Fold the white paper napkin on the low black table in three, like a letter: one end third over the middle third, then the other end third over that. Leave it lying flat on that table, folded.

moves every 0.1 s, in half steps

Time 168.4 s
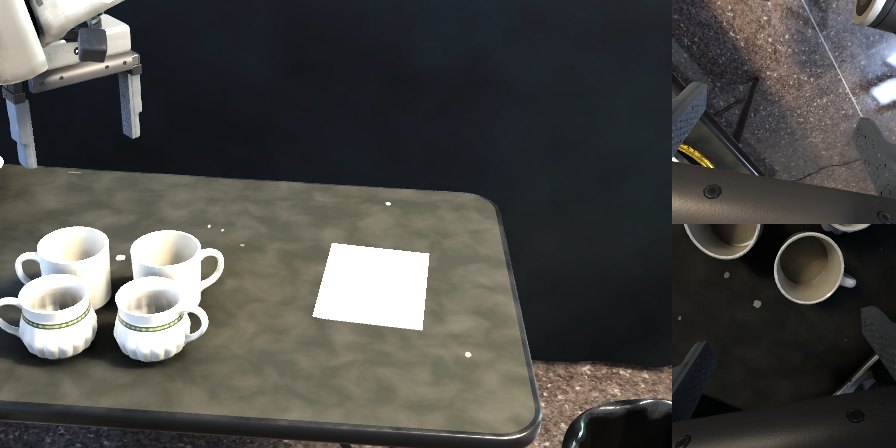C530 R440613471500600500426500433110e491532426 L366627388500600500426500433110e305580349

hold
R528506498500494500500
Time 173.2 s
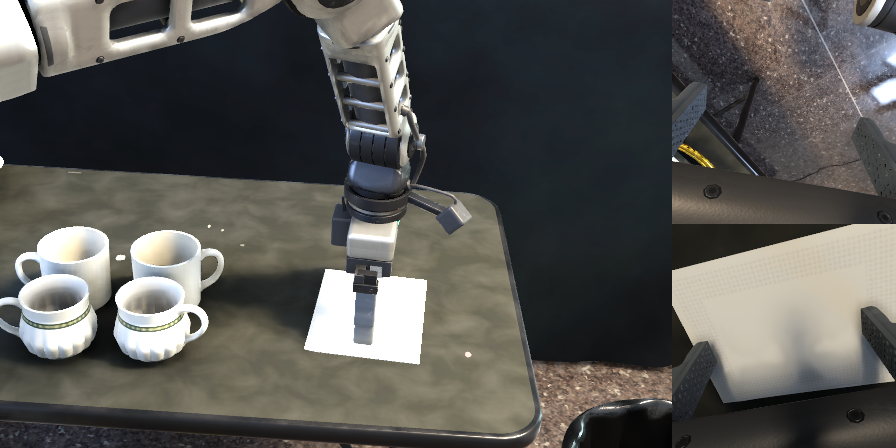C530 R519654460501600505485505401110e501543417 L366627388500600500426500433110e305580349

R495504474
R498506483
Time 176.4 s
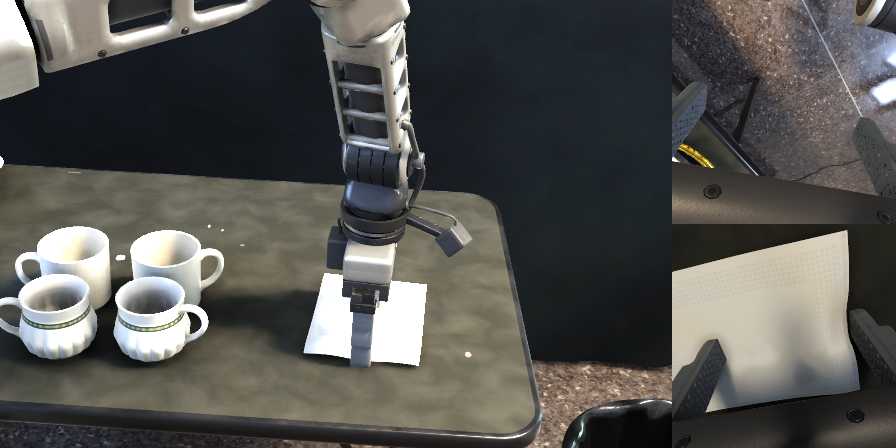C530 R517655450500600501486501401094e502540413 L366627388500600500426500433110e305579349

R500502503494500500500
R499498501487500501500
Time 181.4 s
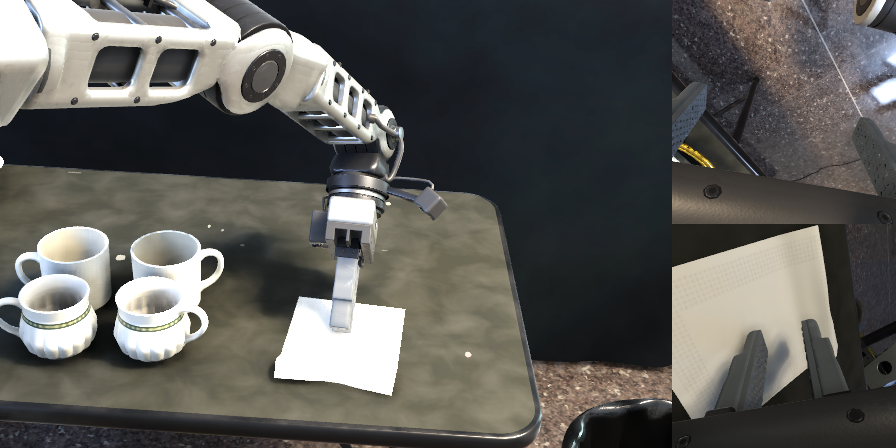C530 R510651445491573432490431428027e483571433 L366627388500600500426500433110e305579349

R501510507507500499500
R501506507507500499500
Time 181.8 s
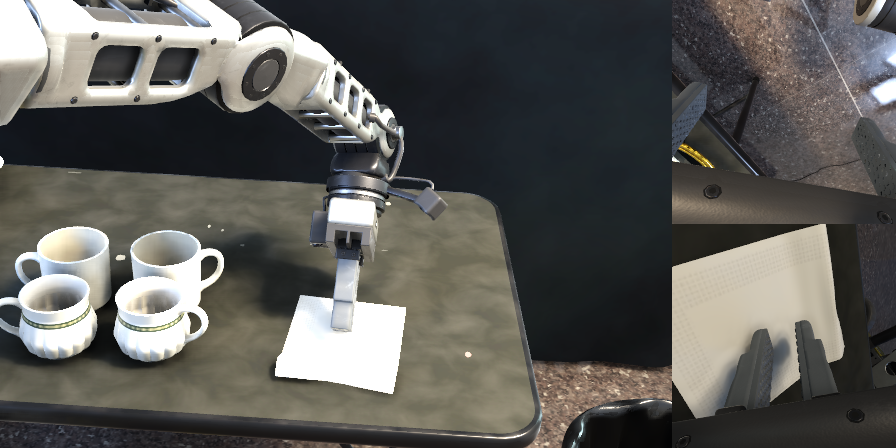C530 R511652446491575434489434426019e484570433 L366627388500600500426500433110e305579349

hold
hold
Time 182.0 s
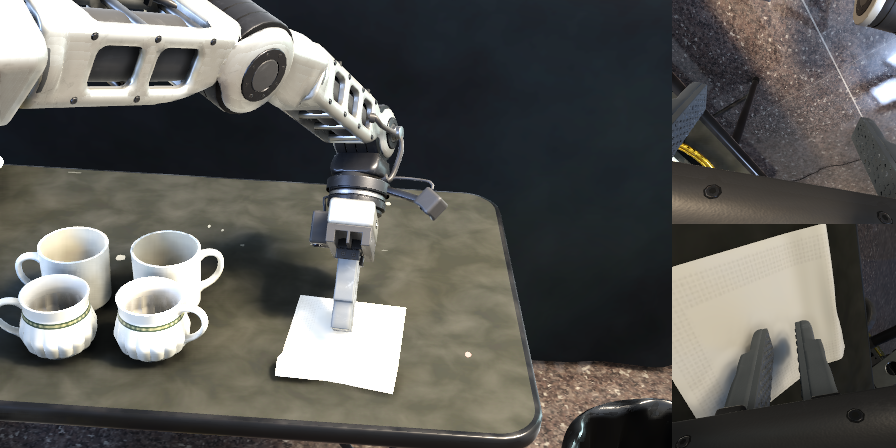C530 R511652446491575434489434426019e484570433 L366627388500600500426500433110e305580349

R500498500
R500490500503500500540
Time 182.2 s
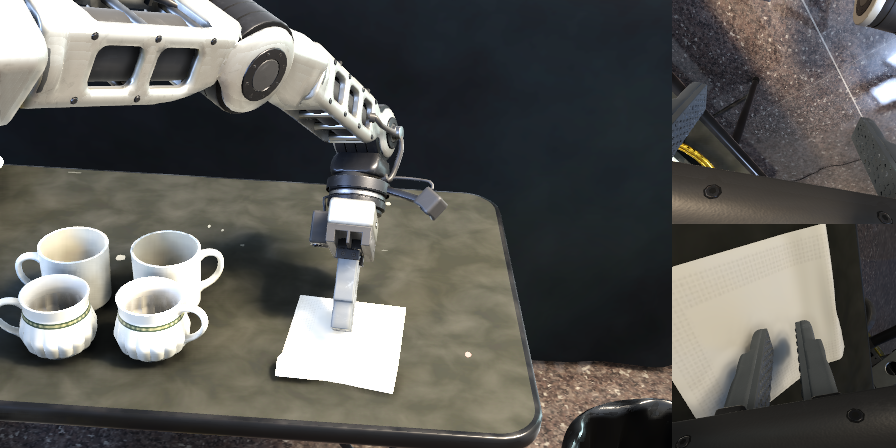C530 R511652446491575435489434426020e484569433 L366627388500600500426500433110e305580349

R501486499514500498540
R501488499527500497540
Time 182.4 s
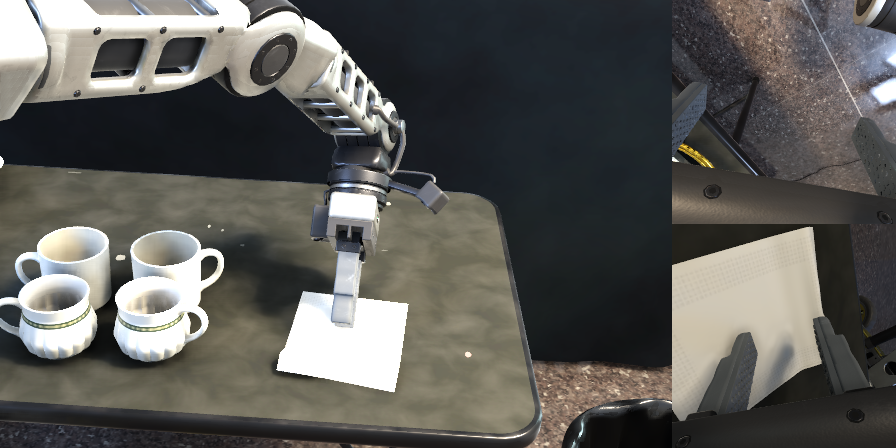C530 R511649446492577437489437423058e488563431 L366627388500600500426500433110e305579349

R497500497533500497500
R496498496533500497500
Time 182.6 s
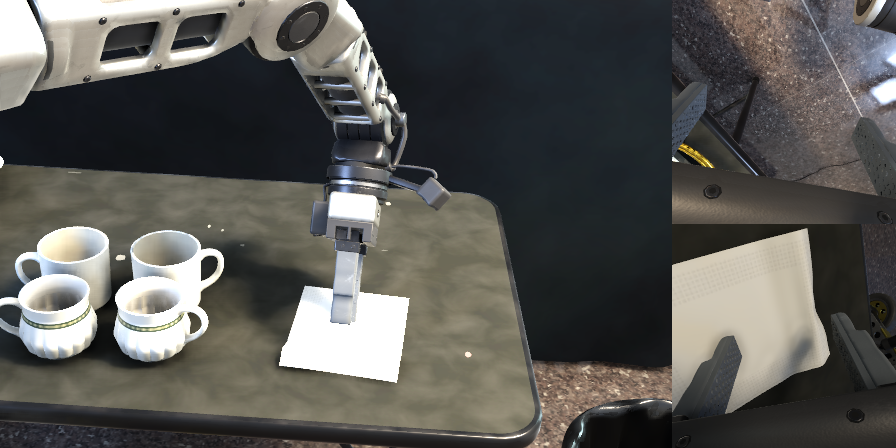C530 R511649446493584447488446416069e494554426 L366627388500600500426500433110e305580349

R497492491538500494540
R499492484550500492500
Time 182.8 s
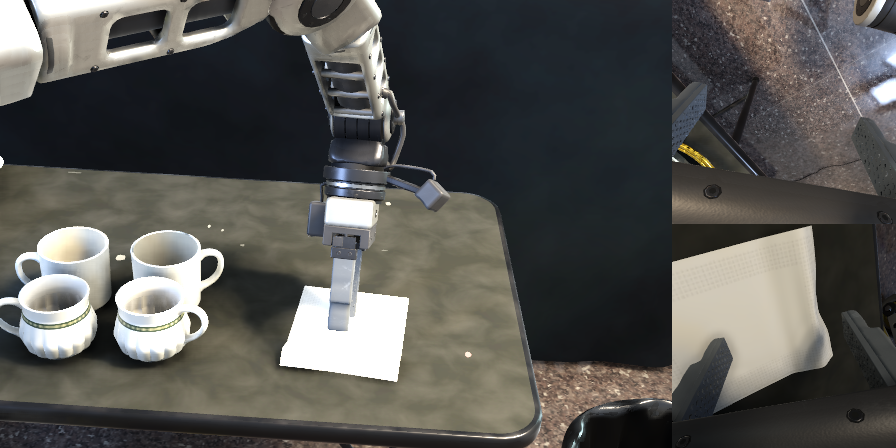C530 R511649445495591459487458410099e498546420 L366627388500600500426500433110e305580349

R498492480558500492500
R496500481560500494500e521428434
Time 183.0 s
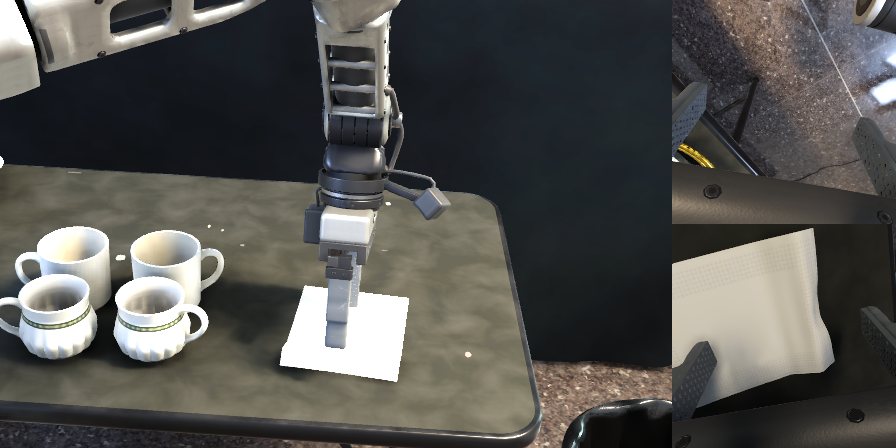C530 R511648443498598479486479403109e503537411 L366627388500600500426500433110e305580349

R496512490554500493500
R496520496535500497500
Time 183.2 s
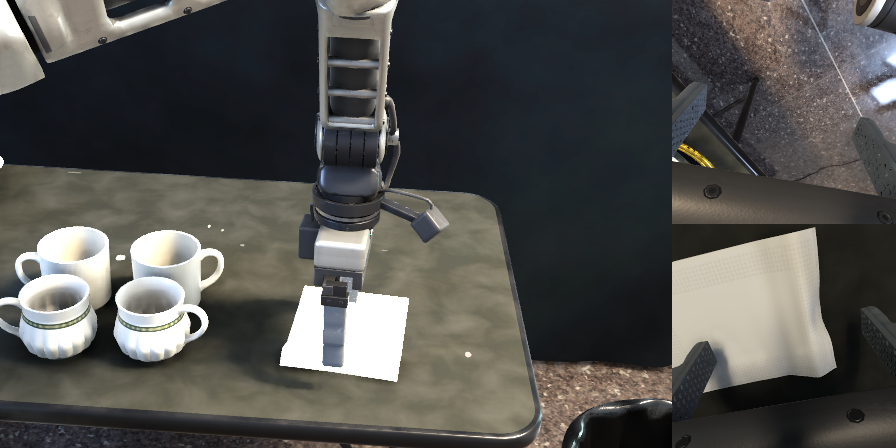C530 R510649441501600499486499401109e503531407 L366627388500600500426500433110e305580349

R497524500
R499526501503500500500
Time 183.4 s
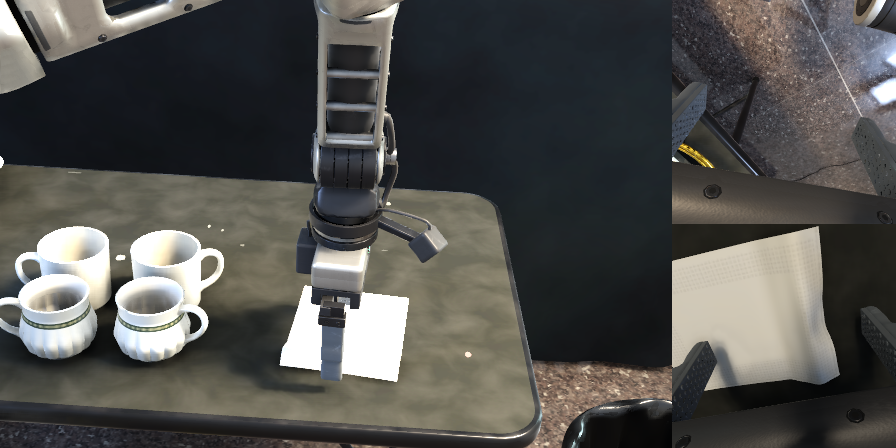C530 R510651441501600506486506401109e504532407 L366627388500600500426500433110e305580349

R500520503
R501514501
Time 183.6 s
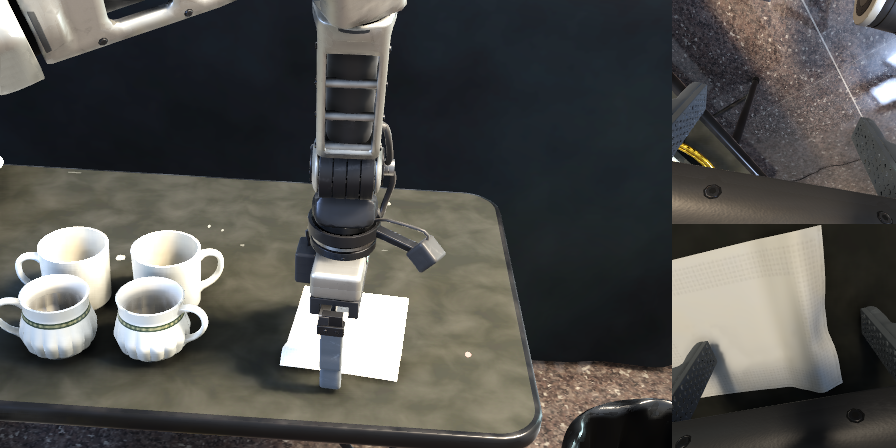C530 R510654441501600506486506401109e503533408 L366627388500600500426500433110e305580349

R500512500
R500508500
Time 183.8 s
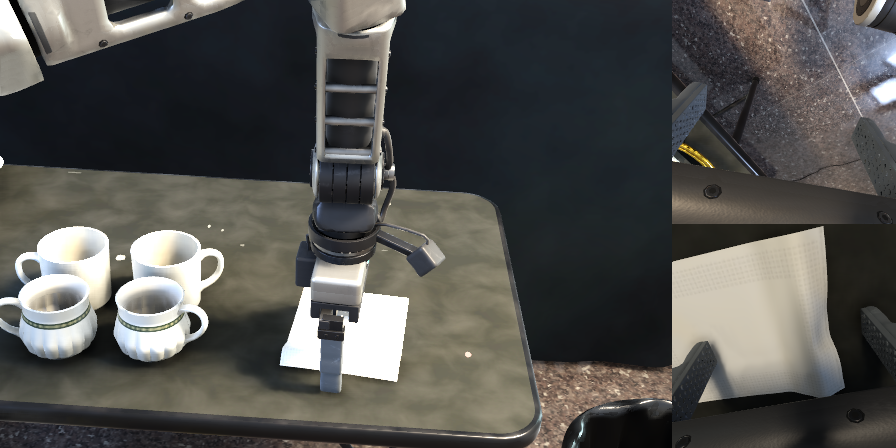C530 R510655441501600506486506401109e503534409 L366627388500600500426500433110e305580349

hold
hold
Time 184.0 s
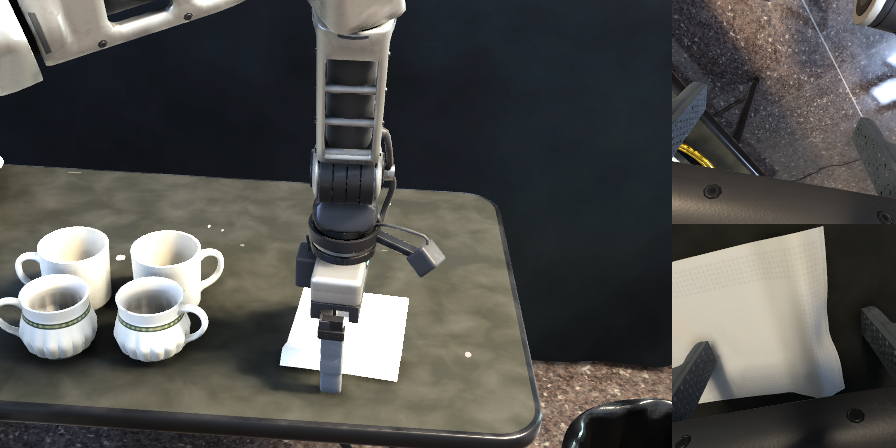C530 R510655441501600505486505401109e504535409 L366627388500600500426500433110e305580349

R503504506
R504502513
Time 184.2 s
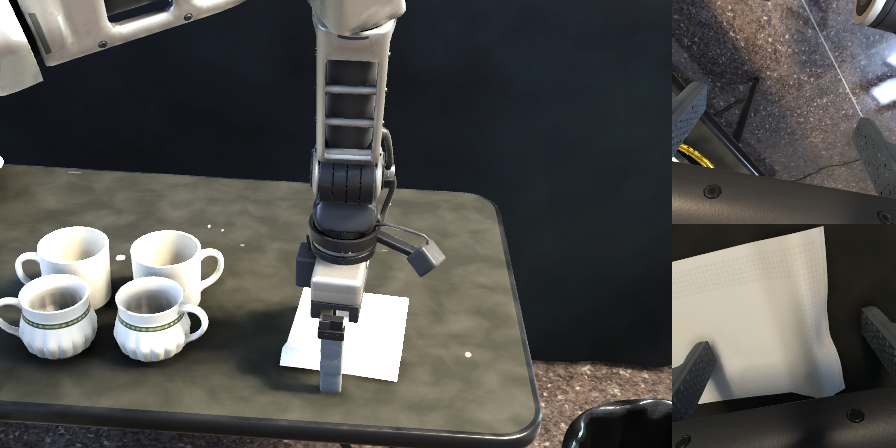C530 R510655442501600505486505401110e504535409 L366627388500600500426500433110e305580349

R508502520
R510502523
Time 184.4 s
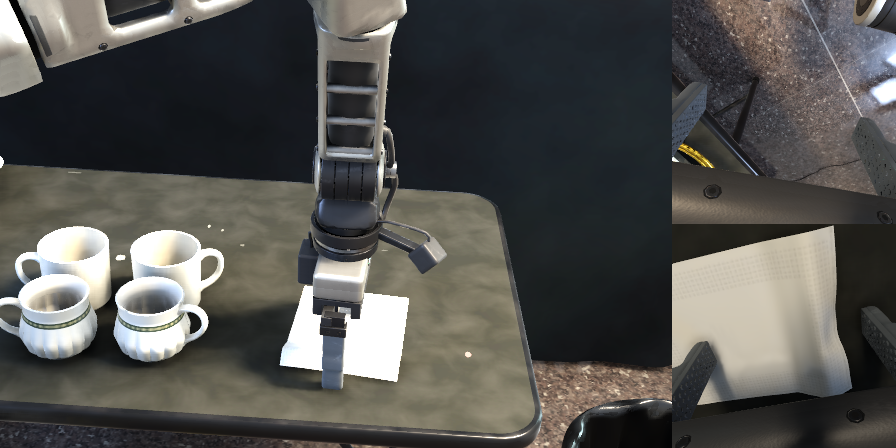C530 R511655443501600504486504401110e504536409 L366627388500600500426500433110e305580349

R509502522
R506502516
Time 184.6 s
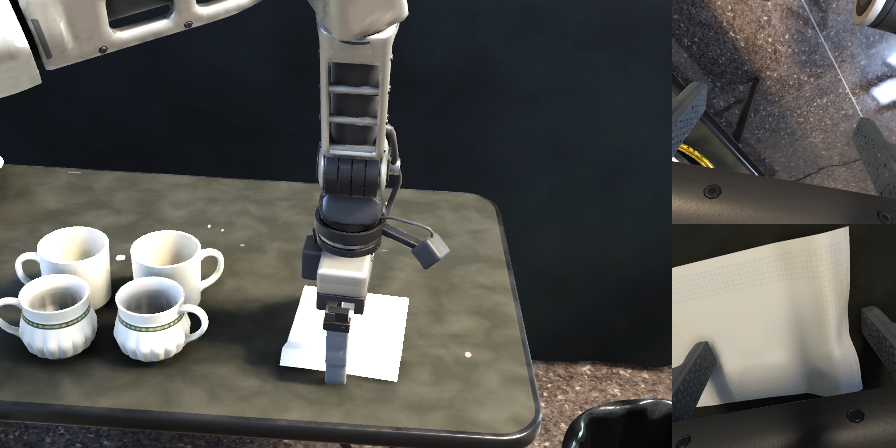C530 R511655445501600504486504401110e504537409 L366627388500600500426500433110e305580349

R504502513
R504502510
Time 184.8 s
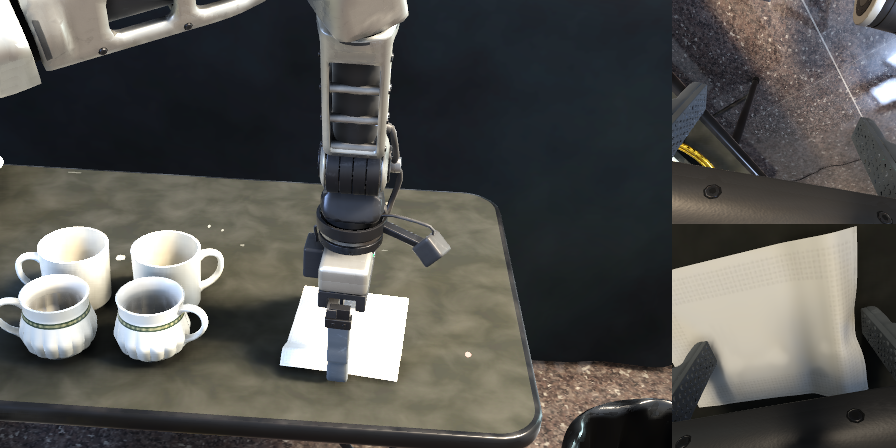C530 R512655446501600504486505401110e504537409 L366627388500600500426500433110e305580349

R503504509500498500500
R501504504497500500500
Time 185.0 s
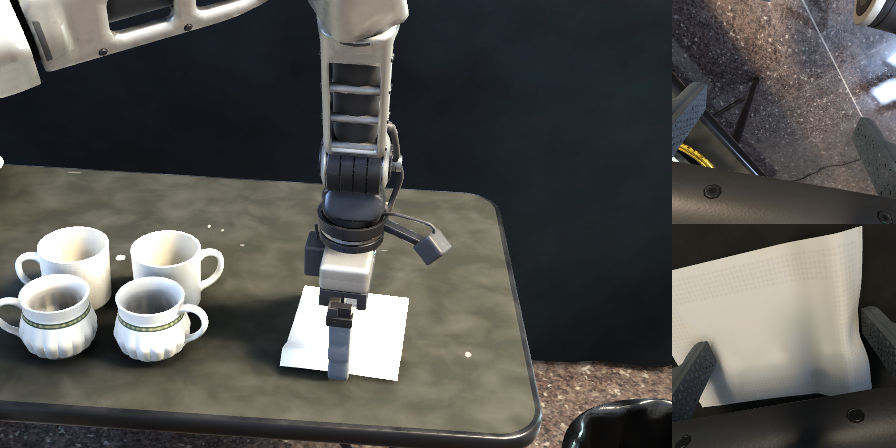C530 R512655447501600504486504401110e504537410 L366627388500600500426500433110e305580349

R500506503496500501500
R500506500496500501496
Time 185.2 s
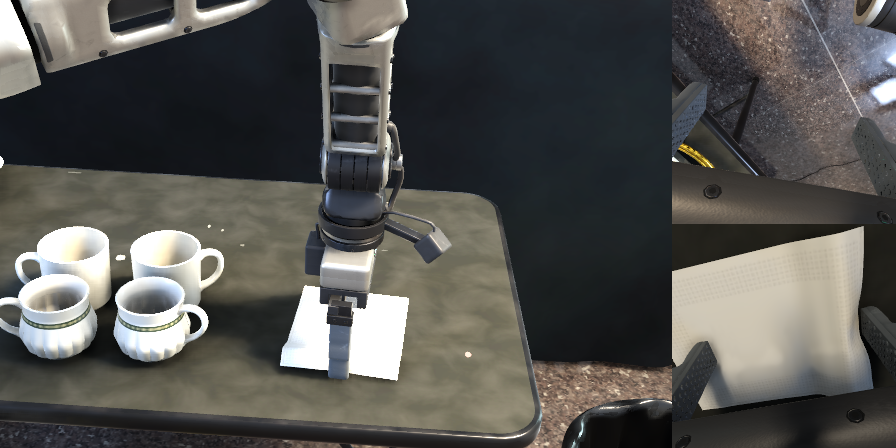C530 R512655447500600502486502401110e504538410 L366627388500600500426500433110e305580349

R500506503
R501504504500500500495
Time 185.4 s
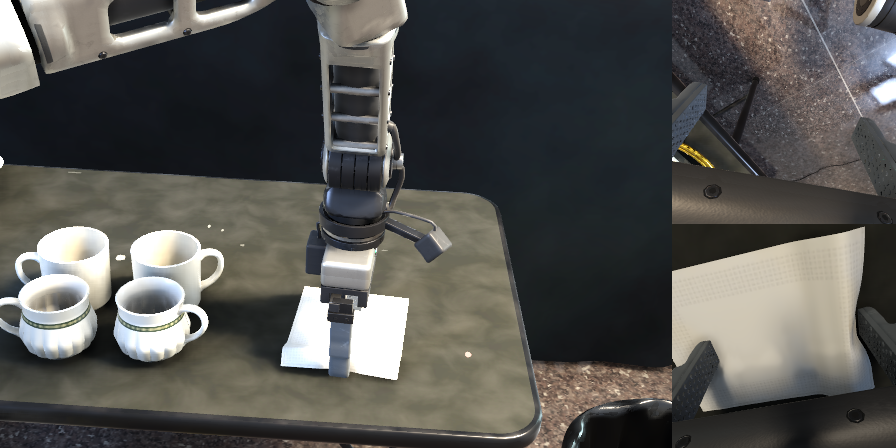C530 R512655447500600501486501401106e504539410 L366627388500600500426500433110e305580349

R501504504
hold
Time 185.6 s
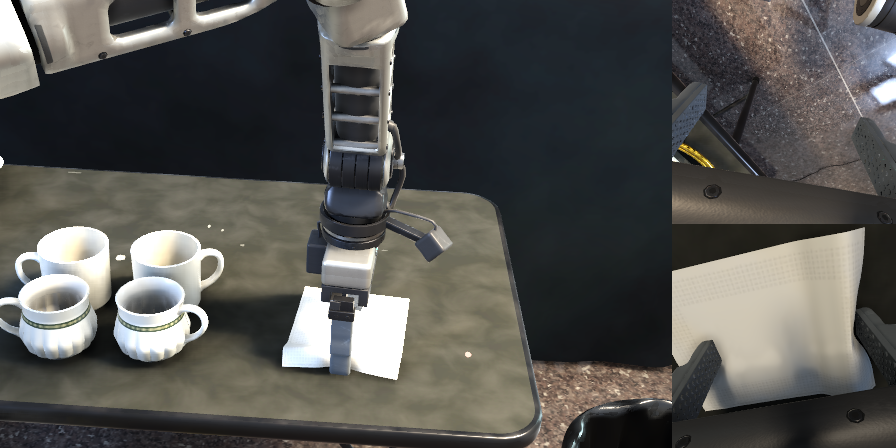C530 R512655448500600501486501401102e504539411 L366627388500600500426500433110e305580349

R500502503493498501500
R500498503486498502497
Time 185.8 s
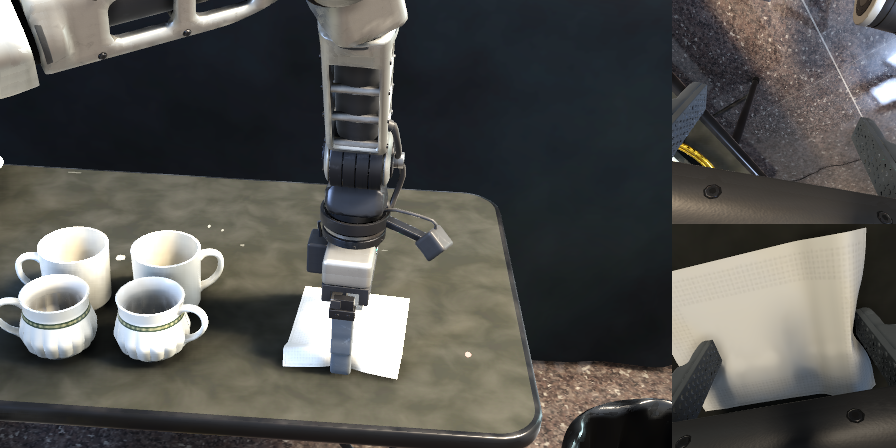C530 R512655448500600500486500401102e503539411 L366627388500600500426500433110e305580349

R499496501483500502500
R499496501482500501497
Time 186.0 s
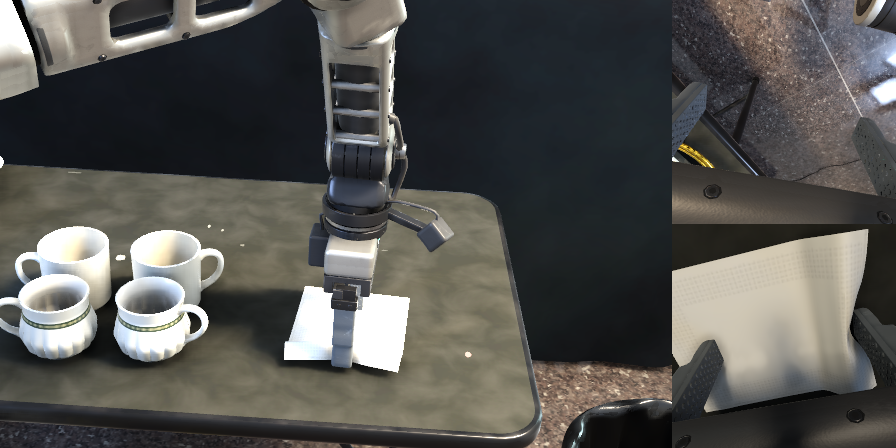C530 R512654448499600494486494401099e503540412 L366627388500600500426500433110e305580349

R500494503480500502500
R500494503480500502497
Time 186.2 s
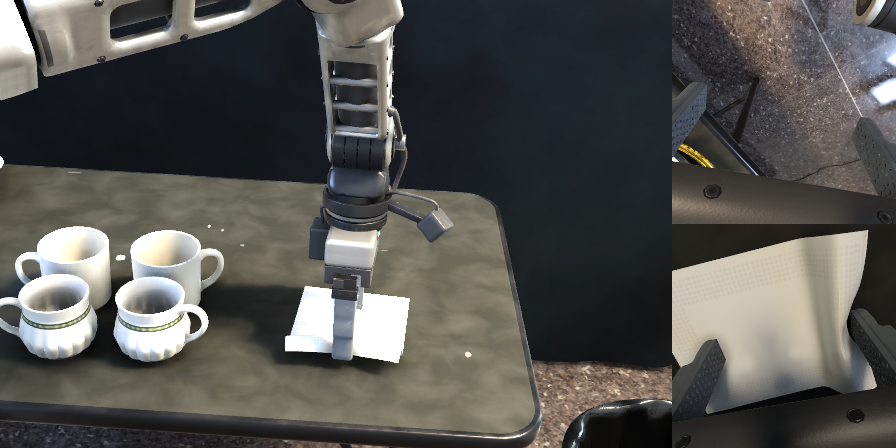C530 R513654449499599488486488402095e502541413 L366627388500600500426500433110e305580349

R498496504481500504500
R498496504481500504493
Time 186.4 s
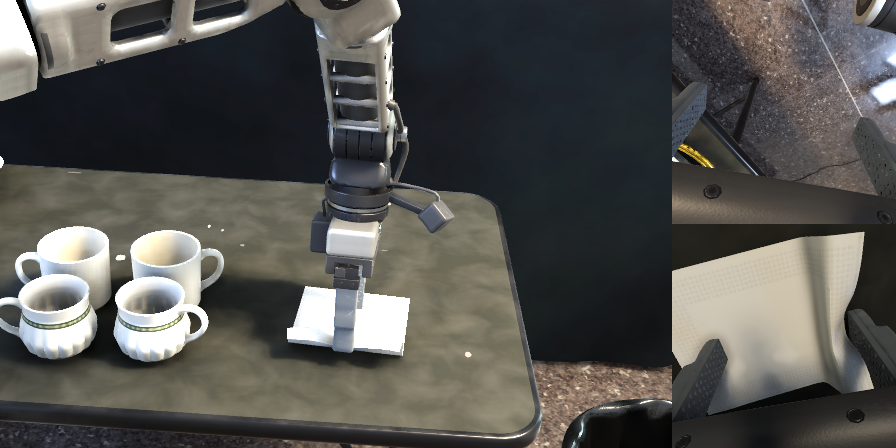C530 R513653449498598482486481403092e501543415 L366627388500600500426500433110e305580349

R500496506480500502500
R500496508480500502491
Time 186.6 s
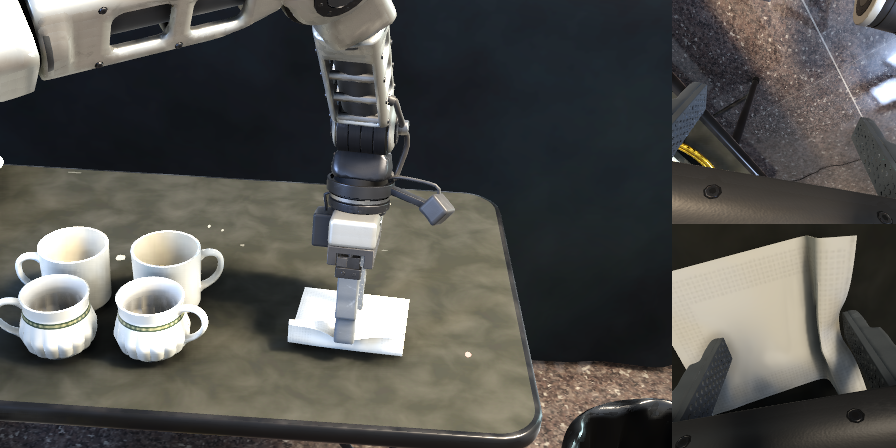C530 R513652450497597475486475404085e500545418 L366627388500600500426500433110e305580349

R501498510481500504500
R501498510483500502490
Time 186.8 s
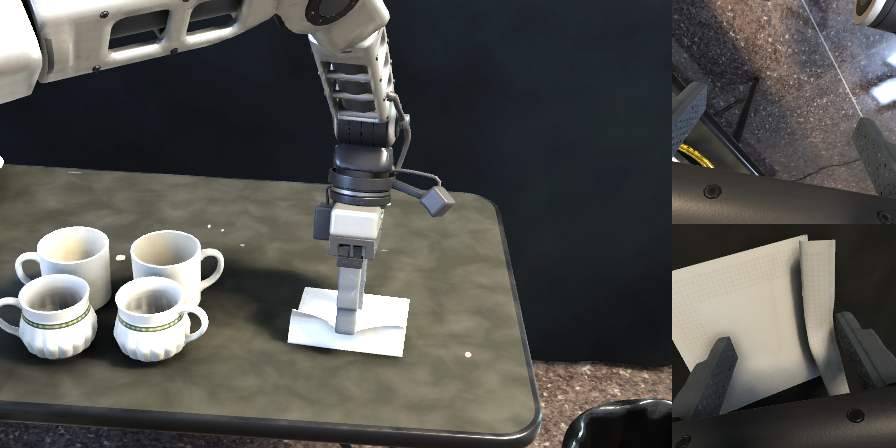C530 R513652451496595469487468406075e498548421 L366627388500600500426500433110e305580349

R500500511487500501490
R500500511490500501492
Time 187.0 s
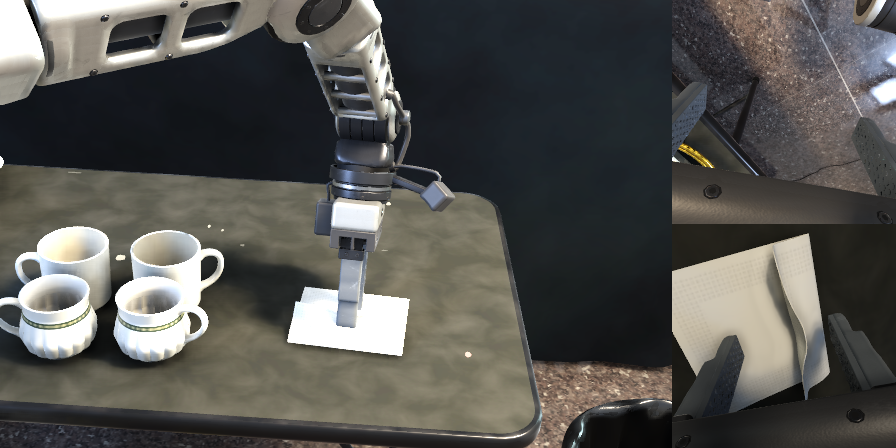C530 R513651452495593464487464408065e496551423 L366627388500600500426500433110e305580349

R501504510
R503506509500500500493
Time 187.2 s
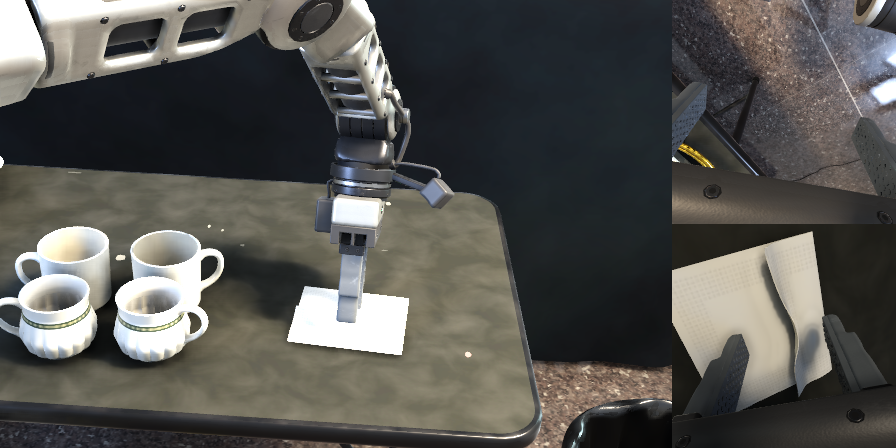C530 R513652453495592462487461409057e495553425 L366627388500600500426500433110e305580349

R503508509506500500500
R501506507507500499500
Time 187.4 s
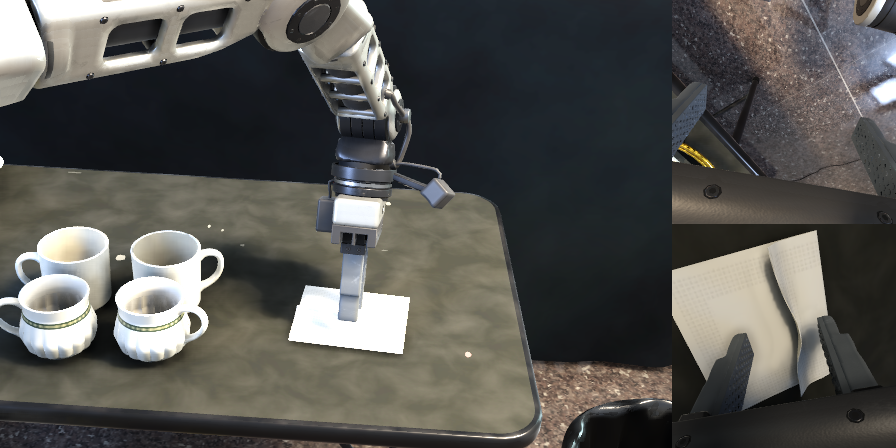C530 R513652454495593463487463408050e495553425 L366627388500600500426500433110e305580349

hold
R500504503
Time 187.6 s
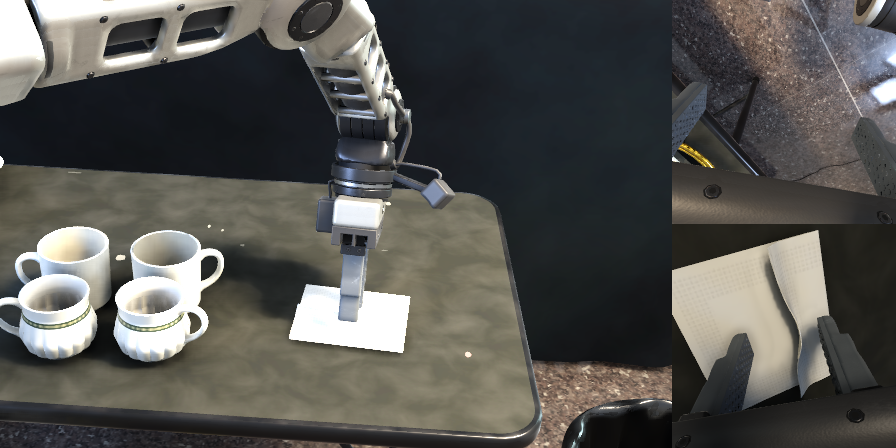C530 R513652455495594465487465407050e495552425 L366627388500600500426500433110e305580349

hold
R499504501
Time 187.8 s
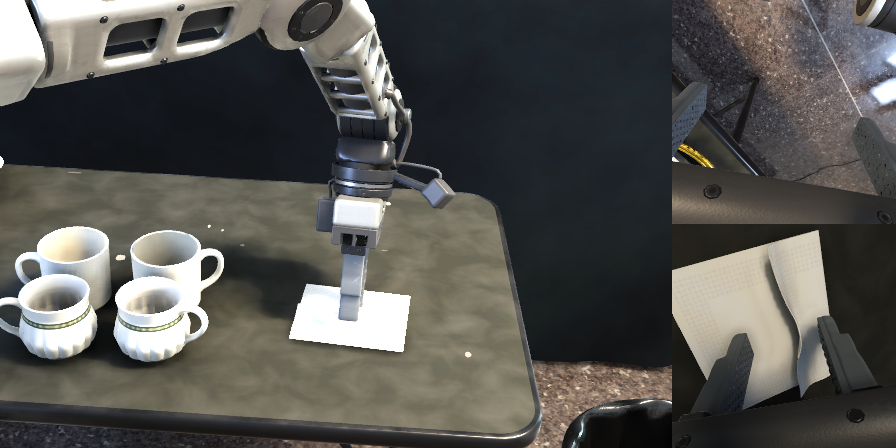C530 R513652455495594465487465407050e495552425 L366627388500600500426500433110e305580349

R499504501500500500494
R500506503501500499500
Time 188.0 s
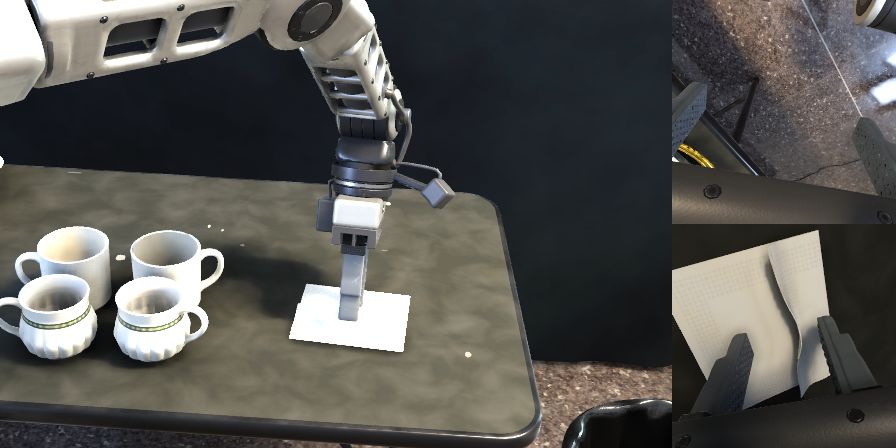C530 R513652455495594465487465407044e495552425 L366627388500600500426500433110e305580349

R501506504503500500494
R500506506506500500500
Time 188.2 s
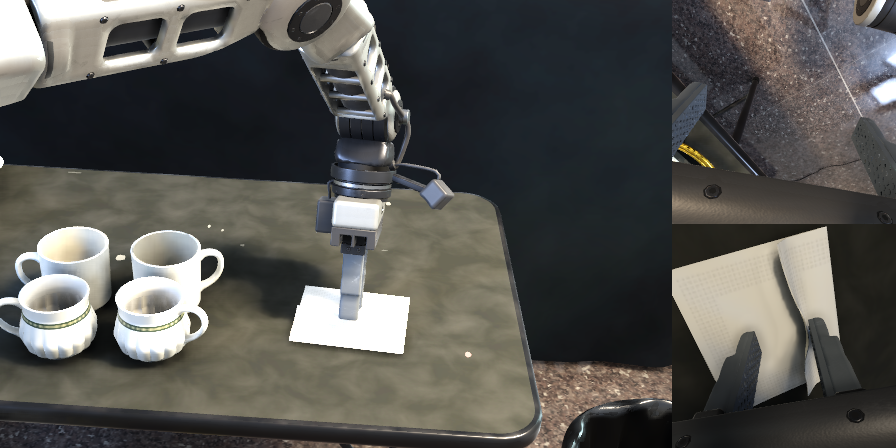C530 R513653455495594466487466407037e495553425 L366627388500600500426500433110e305580349

R500506506507500499496
R500508506511500498500
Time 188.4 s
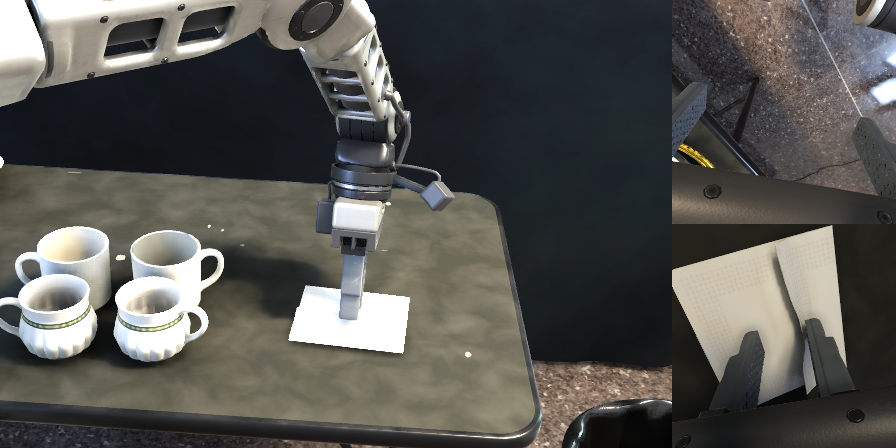C530 R513653456496595469487468406032e495552425 L366627388500600500426500433110e305580349

R501508504514500498497
R500508503518500499500
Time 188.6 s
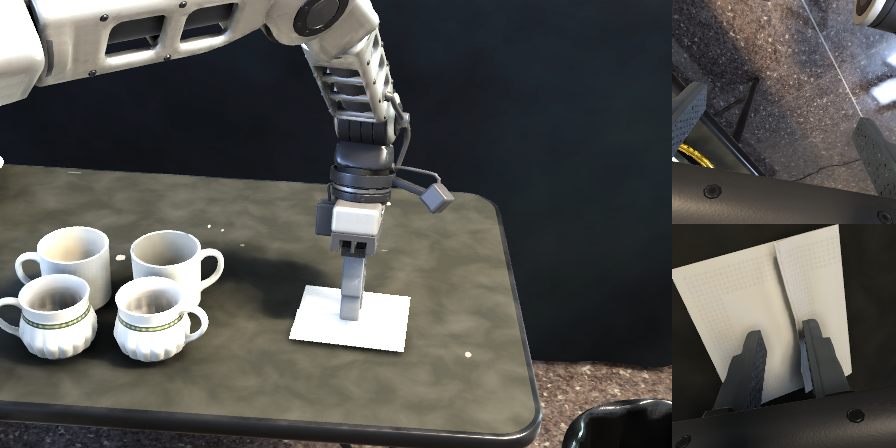C530 R513654457497596474486473405029e497550423 L366627388500600500426500433110e305580349

R500508503521500497500
R500510503521500497500
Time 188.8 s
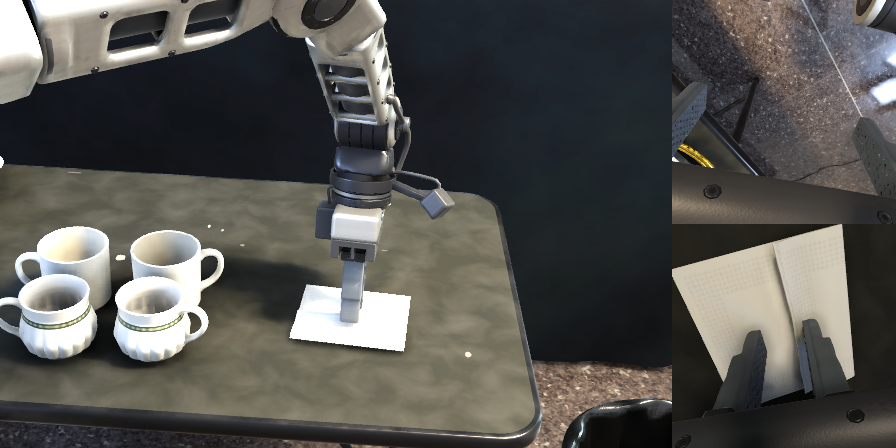C530 R514654457498598481486481403029e498548420 L366627388500600500426500433110e305580349

R500510500523500498500
R499510499523500498500
